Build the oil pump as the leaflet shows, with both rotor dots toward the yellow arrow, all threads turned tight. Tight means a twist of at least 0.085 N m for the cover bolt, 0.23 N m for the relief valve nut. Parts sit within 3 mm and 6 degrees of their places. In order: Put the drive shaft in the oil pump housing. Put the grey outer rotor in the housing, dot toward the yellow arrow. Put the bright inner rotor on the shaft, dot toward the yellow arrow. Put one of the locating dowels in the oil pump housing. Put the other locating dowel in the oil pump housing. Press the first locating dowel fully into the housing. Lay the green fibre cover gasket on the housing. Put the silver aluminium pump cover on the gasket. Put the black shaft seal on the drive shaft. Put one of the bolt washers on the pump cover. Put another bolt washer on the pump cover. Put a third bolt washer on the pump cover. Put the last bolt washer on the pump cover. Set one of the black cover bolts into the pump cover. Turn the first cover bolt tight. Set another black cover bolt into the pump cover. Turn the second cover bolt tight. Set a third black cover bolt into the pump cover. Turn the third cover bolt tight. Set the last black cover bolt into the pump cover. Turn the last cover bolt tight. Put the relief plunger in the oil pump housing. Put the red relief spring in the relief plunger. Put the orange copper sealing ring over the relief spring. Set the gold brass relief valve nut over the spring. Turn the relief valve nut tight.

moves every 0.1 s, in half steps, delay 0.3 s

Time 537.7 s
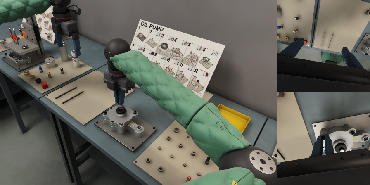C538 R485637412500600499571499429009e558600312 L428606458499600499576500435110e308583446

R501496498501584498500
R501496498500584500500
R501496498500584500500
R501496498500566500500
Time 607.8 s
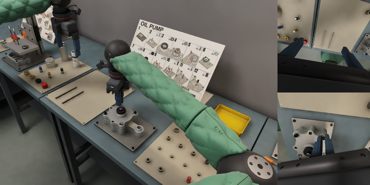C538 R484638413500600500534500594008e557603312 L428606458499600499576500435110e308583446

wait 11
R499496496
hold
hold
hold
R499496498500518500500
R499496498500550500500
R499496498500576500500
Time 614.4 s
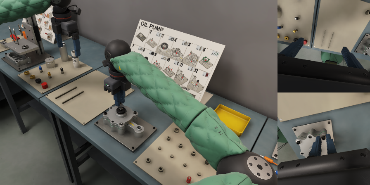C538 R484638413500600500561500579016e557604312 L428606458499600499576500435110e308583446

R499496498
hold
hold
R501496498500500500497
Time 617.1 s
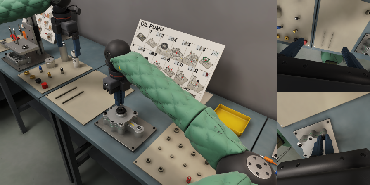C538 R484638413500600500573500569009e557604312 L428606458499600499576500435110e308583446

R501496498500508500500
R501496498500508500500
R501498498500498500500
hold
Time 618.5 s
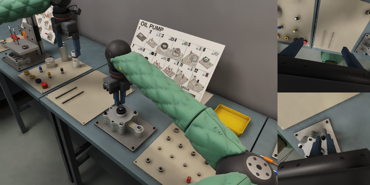C538 R484638413500600499576501565016e557604312 L428606458499600499576500435110e308583446

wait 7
R499496496500496500500
R499496496500484500500
R501496498500470500500
R501498498502466501500
R499498498502478501500
R499496496500492500500
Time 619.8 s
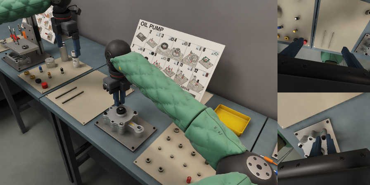C538 R484638413500600499571501570016e557604312 L428606458499600499576500435110e308583446

hold
hold
R501498498
hold
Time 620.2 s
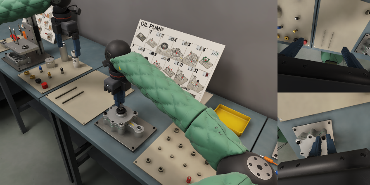C538 R484638413500600499561501579016e557604312 L428606458499600499576500435110e308583446

hold
R501498498500500500484
hold
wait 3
R499496498
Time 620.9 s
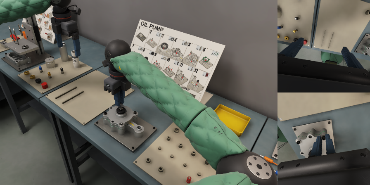C538 R484638413500600499561501579009e557604312 L428606458499600499576500435110e308583446

hold
hold
hold
hold
hold
hold
hold
R501496498
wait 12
R501496496500502500500
R501496496500510500500
R501496498500518500500
R499496498500522500500
R499496498500518500500
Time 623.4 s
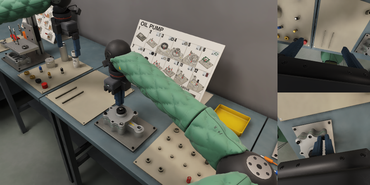C538 R484638413500600499561501579008e557604312 L428607458499600499576500435110e308583446

R499496498500512500500
R501496498500508500500
R501496496500508500500
R501496496502508501500
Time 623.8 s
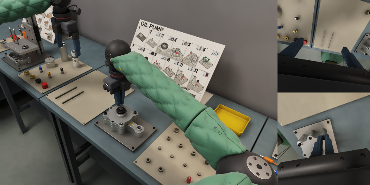C538 R484638413500600499571501571008e557604312 L428606458499600499576500435110e308583446

R501496498500508500500
R501496498500508500500
R499496498500508500500
R501498498500498500500
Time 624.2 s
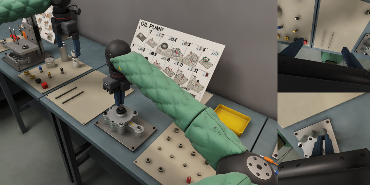C538 R484638413499600500574500567008e557604312 L428607458499600499576500435110e308583446

hold
hold
hold
hold
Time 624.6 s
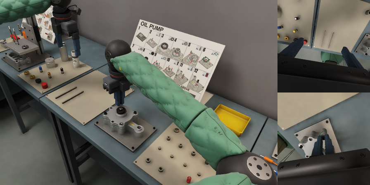C538 R484638413500600499575501566008e557604312 L428606458499600499576500435110e308583446

R501498498500500500514
R501498498500500500507
hold
R499496496
hold
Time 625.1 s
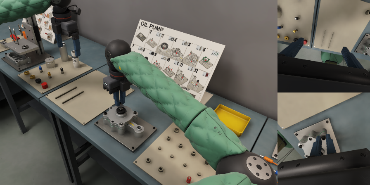C538 R484638413500600499575501566022e557604312 L428607458499600499576500435110e308583446

hold
hold
hold
hold
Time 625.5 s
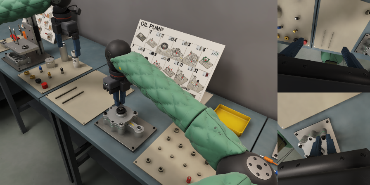C538 R484638413500600499575501566015e557604312 L428606458499600499576500435110e308583446

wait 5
R501488498e496490507
R501476498502498501503e499474504
R506454493502494499500e502466499
R515446485502492499504
R540458470502490501500
R564482452502490501500
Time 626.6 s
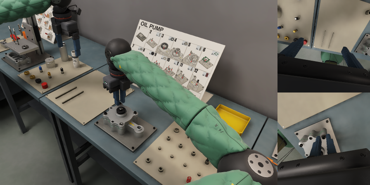C538 R485635413500600500575501567017e558599312 L428606458499600499576500435110e308583446

R579496442500492500500
R580498440500492500500
R575498443500492500500
R576498441500492500506
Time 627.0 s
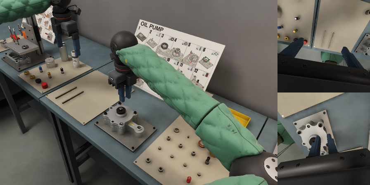C538 R494629406500600501570499572019e564597300 L428607458499600499576500435110e308583446

R576498441500492500500
R576500439500492500500
R579502437
R576504439498498499497
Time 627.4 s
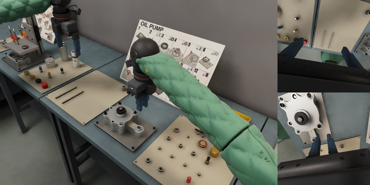C538 R509629395500600501565499576019e571598284 L428606458499600499576500435110e308583446

R574508438
R574508440
R574508440
R577506437e510502422
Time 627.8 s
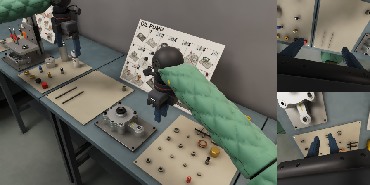C538 R525630383500600501563500578022e576600266 L428606458499600499576500435110e308583446

R575506436
R576506439
R574508440
R571512441
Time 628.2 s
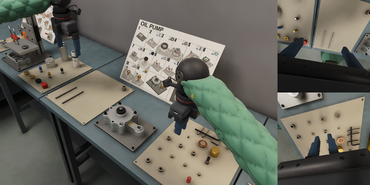C538 R541632370500600500563500577022e578600249 L428607458499600499576500435110e307583446

R553530455
R531544473
R514542487
R508528494
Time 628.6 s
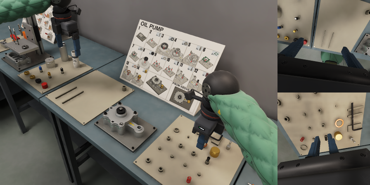C538 R556635359500600500563500577022e578602234 L428606458499600499576500435110e307583446

R502512499
hold
hold
hold
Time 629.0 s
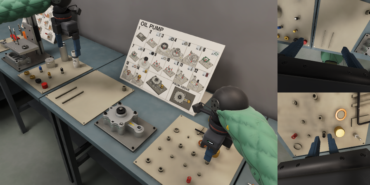C538 R559643356500600500563500577022e578604232 L429606458499600499576500435110e308583446

hold
hold
R498498499
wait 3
R499498498
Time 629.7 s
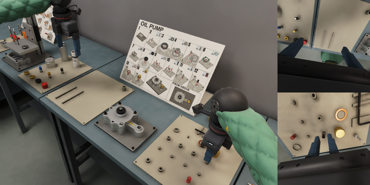C538 R559643357500600500563500577022e578604232 L428606458499600499576500435110e308583446

R499500498502500501500
R498502499
R498504499
R498504499
R499504498
R499504498
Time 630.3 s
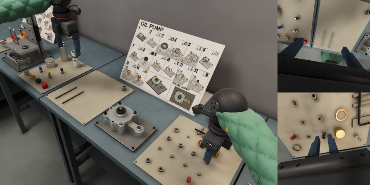C538 R559644357500600501563499577022e578605231 L428606458499600499576500435110e308583446

hold
R501500498
R501498498500500500497
hold
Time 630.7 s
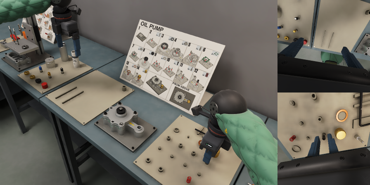C538 R558645357500600501563499577022e578605231 L428606458499600499576500435110e308583446

R499496498500500500497
hold
R498498499500500500497
hold
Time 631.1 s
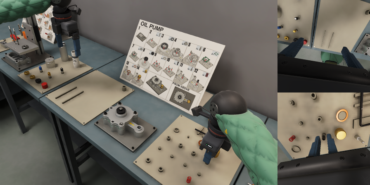C538 R559645357500600501563500577016e578605231 L428606458499600499576500435110e308583446

R501498498500500500497
hold
R499496498500500500497
hold
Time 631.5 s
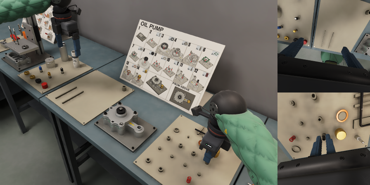C538 R558645357500600501563500577010e578605231 L428606458499600499576500435110e308583446

hold
hold
R501494498
R501492498
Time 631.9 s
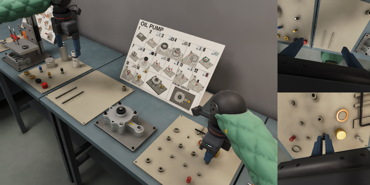C538 R558645357500600501563500577009e578605231 L428606458499600499576500435110e308583446

R498488499
R498484499
R498482499
R499482498e502492509
R499484498
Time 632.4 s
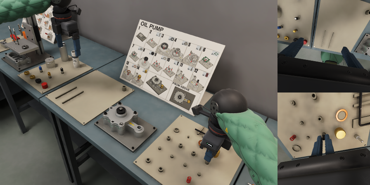C538 R558643357500600501563500577009e578605232 L428606458499600499576500435110e308583446

R501486498
hold
hold
R499498498
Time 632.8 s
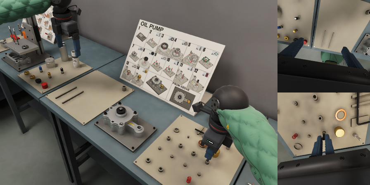C538 R558641357500600501563500577009e578603232 L428606458499600499576500435110e308584446

hold
R499496498
R498488499
R498476499
R496458501
R491444502
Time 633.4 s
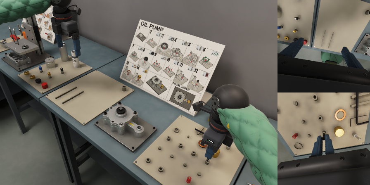C538 R558640357500600501563500577009e578603232 L428606458499600499576500435110e308584446

R471444513
R450454521
R430472527
R423488530
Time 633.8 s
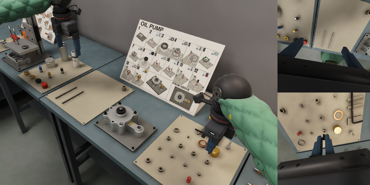C538 R556631358500600501563500577009e578600235 L428606458499600499576500435110e308584446

R420496533e498498566
R418494532e496496565 Le510502503
R418494532
R421500529
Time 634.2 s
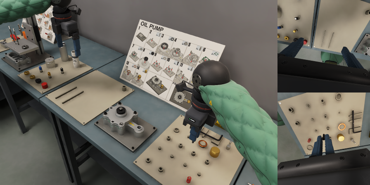C538 R541627364500600501563500577009e578598246 L428607458499600499576500435110e308583446

R418492532
R416496530
R418496532
R420494531
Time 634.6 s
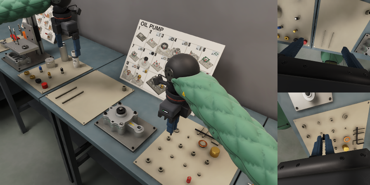C538 R524627371500600500563500577009e577598259 L428606458499600499576500435110e308584446

R418494530
R419496529
R419496529e479482573
R421496529e479456565
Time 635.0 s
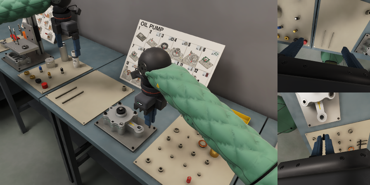C538 R507626378500600500563500577009e574597274 L428607458499600499576500435110e308584446

R430500526e479462558
R444508519
R468512509
R489516503
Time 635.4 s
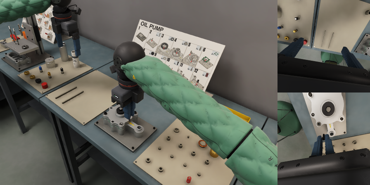C538 R491626385500600500563500577009e570590287 L428607458499600499576500435110e308583446

R501512496
hold
hold
hold
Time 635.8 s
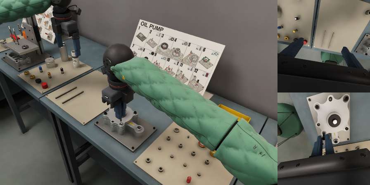C538 R487630386500600500563500577009e568592291 L428606458499600499576500435110e308583446

hold
hold
hold
hold
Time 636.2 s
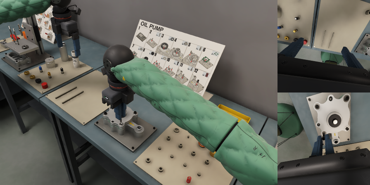C538 R487630386500600501563500578009e568592291 L428606458499600499576500435110e308583446

hold
R501496496
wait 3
R499500498
hold
R501502498
R501504496
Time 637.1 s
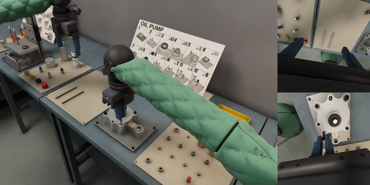C538 R487629386500600501563500577009e569592291 L428606458499600499576500435110e308583446

R501508496
R501508496501502498500
R501506498
R499506498
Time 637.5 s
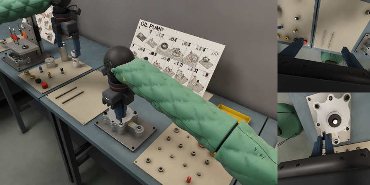C538 R487631386500600501563500577009e569593290 L428606458499600499576500435110e308583446

R499506498
R501508498
R501506498
R501506496
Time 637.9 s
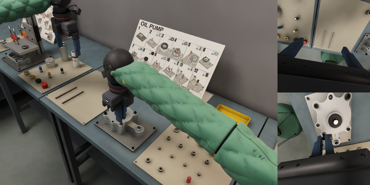C538 R487633386500600501564499577009e569593291 L428606458499600499576500435110e308583446

R499506496
R501506498
R501506498
R501506498
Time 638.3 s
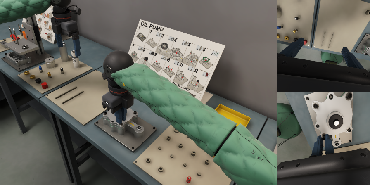C538 R487634386500600501564499577009e569594290 L428606458499600499576500435110e308583446

R499506498
R501506498
R501506498
R501498498
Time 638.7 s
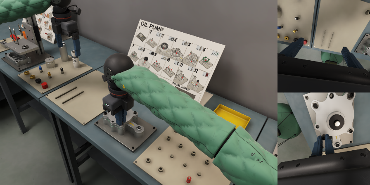C538 R487636386500600501564499577009e569596290 L428606458499600499576500435110e308583446

hold
hold
hold
hold
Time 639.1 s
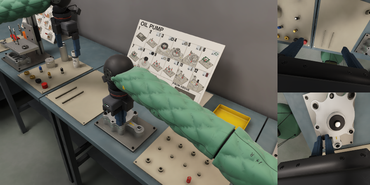C538 R487637386500600501564499577009e569596290 L428606458499600499576500435110e308583446

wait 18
R501498498502506501500
R501498498502518501500
R501498498500528500500
R501498498500532500500
R501498498500532500500
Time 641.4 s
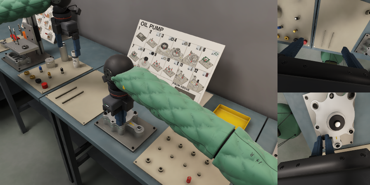C538 R487637386500600501566499575009e569596290 L428606458499600499576500435110e308583446

R501498498500532500500
R501498498500532500500
R501498498502534501500
R501498498502534501500
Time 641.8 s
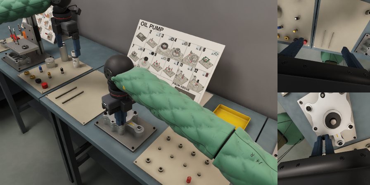C538 R487637386500600501581500559009e569596290 L428606458499600499576500435110e308583446

R501498498500532500500
R501498498500530500500
R501498498500532500500
R501498498500532500500
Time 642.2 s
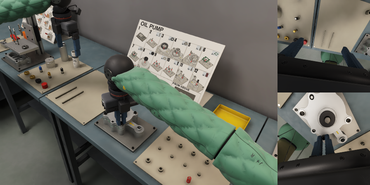C538 R488637386500600501593500538009e569596290 L428606458499600499576500435110e308583446

R501498498500532500500
R501498498502532501500
R501498498502532501500
R501498498500532500500
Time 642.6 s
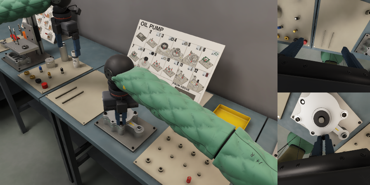C538 R488637386500600500599500516009e569596290 L428606458499600499576500435110e308583446

R501498498501532498500
R501498498501526498500
R501498498500514500500
hold
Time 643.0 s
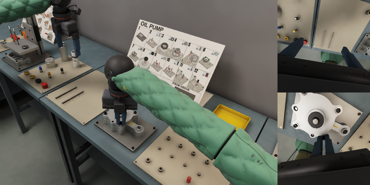C538 R488637385500600500600500493009e569596290 L428606458499600499576500435110e308583446

hold
R501498498502502501500
R501498498502526501500
R501498496500554500500
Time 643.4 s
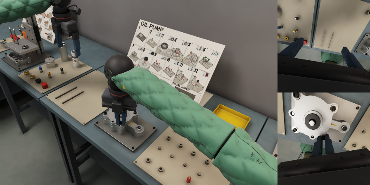C538 R488637385500600500599500483009e569596290 L428606458499600499576500435110e308583446

R501498496500568500500
R501498498500572500500
R501498498500574500500
R501498498500574500500
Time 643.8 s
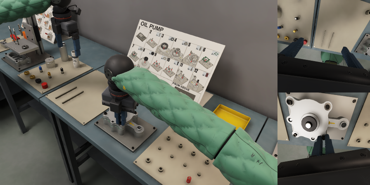C538 R488637385500600501589500454009e569596290 L428607458499600499576500435110e308583446

R501498498500574500500
R501498498500572500500
R501498498500572500500
R501498498500574500500
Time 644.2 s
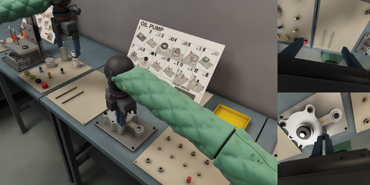C538 R488637384500600500554500416009e569596290 L428606458499600499576500435110e308583446

R501498498500572500500
R501498498500570500500
R501498498501546498500
hold
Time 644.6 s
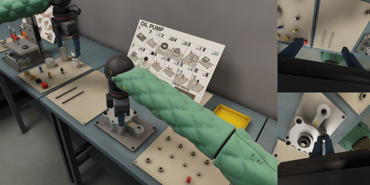C538 R488637384500600500504500400009e569596290 L428606458499600499576500435110e308583446

hold
R501498498502500501500
hold
hold
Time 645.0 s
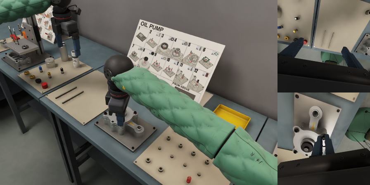C538 R487637384501600500483500401009e569595290 L428606458499600499576500435110e308583446

R501498498500500500507
hold
hold
hold
hold
